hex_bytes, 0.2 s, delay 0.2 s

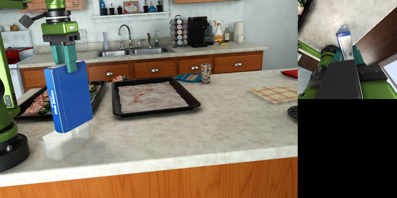R -242 137 732, 1 100 0, 86 0 -52, 35. Camera 1335, -2 32 95, 100 6 0

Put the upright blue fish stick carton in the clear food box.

7E07C78057FD8017ECBBC
